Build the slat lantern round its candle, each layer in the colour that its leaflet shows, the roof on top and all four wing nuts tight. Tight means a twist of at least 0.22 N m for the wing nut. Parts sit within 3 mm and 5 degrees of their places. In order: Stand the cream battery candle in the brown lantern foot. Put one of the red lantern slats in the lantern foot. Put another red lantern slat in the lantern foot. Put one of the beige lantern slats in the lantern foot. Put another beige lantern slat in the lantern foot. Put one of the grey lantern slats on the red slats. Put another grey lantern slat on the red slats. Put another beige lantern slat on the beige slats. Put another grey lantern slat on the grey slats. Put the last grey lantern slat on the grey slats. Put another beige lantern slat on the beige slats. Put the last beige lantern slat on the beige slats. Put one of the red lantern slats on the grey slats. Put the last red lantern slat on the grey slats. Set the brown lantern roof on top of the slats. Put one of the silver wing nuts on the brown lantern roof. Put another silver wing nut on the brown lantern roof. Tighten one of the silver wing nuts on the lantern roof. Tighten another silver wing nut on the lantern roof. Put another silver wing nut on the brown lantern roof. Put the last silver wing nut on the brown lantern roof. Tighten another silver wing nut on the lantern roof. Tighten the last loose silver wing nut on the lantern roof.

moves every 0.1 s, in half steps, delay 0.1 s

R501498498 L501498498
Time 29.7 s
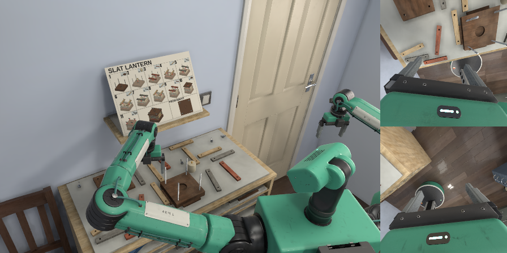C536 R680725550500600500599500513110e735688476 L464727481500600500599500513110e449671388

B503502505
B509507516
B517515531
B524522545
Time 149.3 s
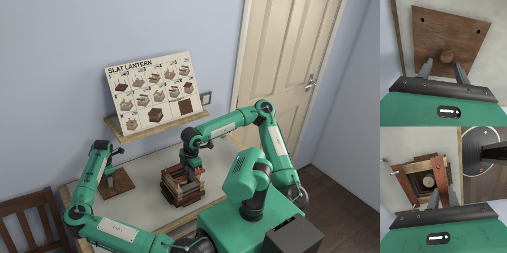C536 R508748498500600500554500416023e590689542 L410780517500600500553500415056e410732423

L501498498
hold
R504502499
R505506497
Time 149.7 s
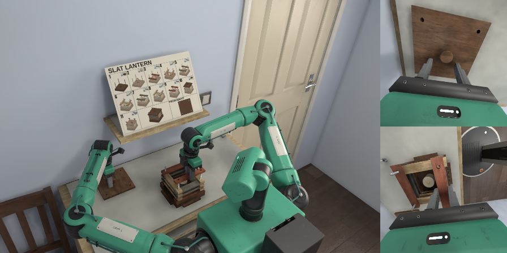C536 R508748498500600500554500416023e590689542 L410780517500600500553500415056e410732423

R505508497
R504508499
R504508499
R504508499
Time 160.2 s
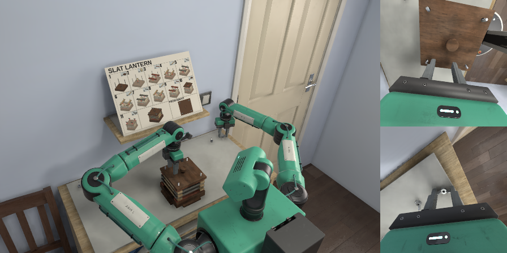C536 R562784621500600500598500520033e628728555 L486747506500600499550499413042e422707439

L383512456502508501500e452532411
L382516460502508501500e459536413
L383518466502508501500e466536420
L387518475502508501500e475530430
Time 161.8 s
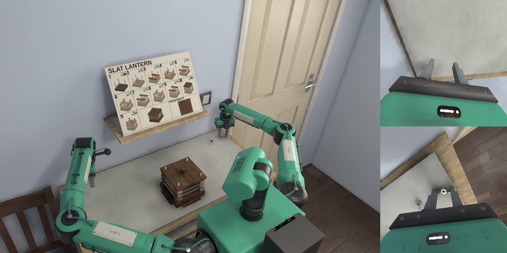C536 R561784621500600500598500520033e628728555 L392769506501600499527499404048e408726415

L425536530503506503500e520512565
L454532521503504503500e517514545
L480526511
L497514503
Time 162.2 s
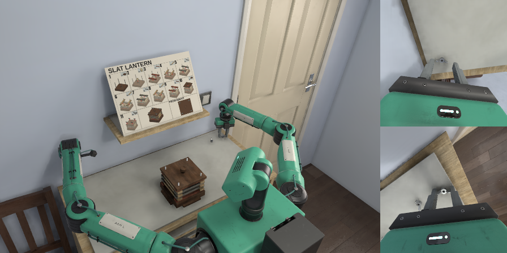C536 R561784621500600500598500520033e628728555 L376777513501600499524499403048e411729427

hold
hold
L502498500
hold
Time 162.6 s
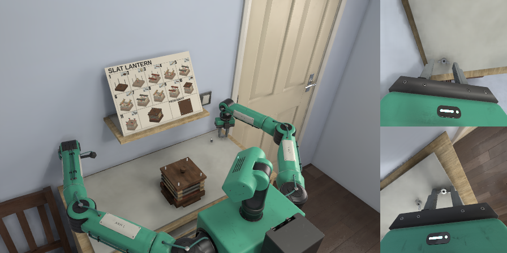C536 R562783621500600500598500520033e628728555 L375779514500600500523500403048e411730428

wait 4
L504496499
hold
hold
hold
L503506497500496500500
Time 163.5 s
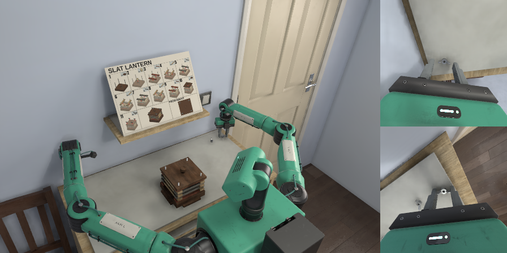C536 R561784621500600500598500520033e628728555 L375779514500600500523500403048e411730428

L505514495500494500500
L503518495500496500500
L501516496500498500500
L501510498500498500500
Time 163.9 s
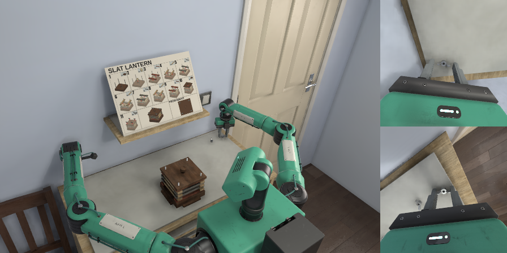C536 R561784621500600500598500520033e628728555 L375782514500600500526500403048e411731427

hold
hold
L501498498500500500460
L501498498500500500460
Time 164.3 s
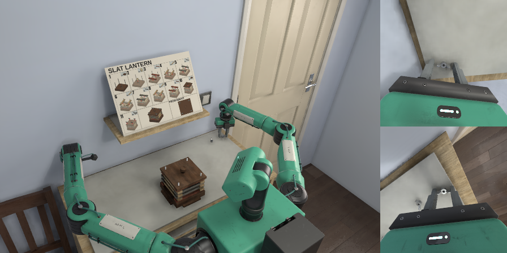C536 R561784621500600500598500520033e628728555 L375784514500600500527500404048e411732427

L501498498500500500464
hold
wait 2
R501484496 L503484497
R499468488 L511470493500496500500
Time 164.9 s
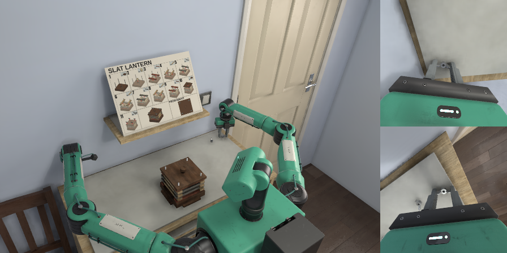C536 R561784621500600500598500520033e628728555 L375784514500600499527499404033e411732427

R495456460500496500500 L534458480500488500500
R490450431500492500500e527476492 L560452467500478500500
R486450407500490500500e536472487 L580450458500470500500
R483450393500490500500 L596452453501464498500
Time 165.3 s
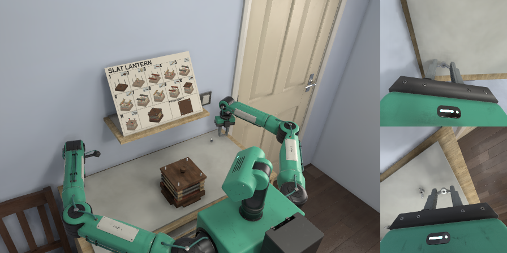C536 R560775613500600500597500523033e632724553 L382776510499600499536500407033e409729420

R478452390498488500500 L603454451501462498500e489482445
R474452389498488500500 L605456450501462498500e492480450
R470456390500488502500 L607458456501462496500e496484464
R467460389500488502500 L606458460499462496500
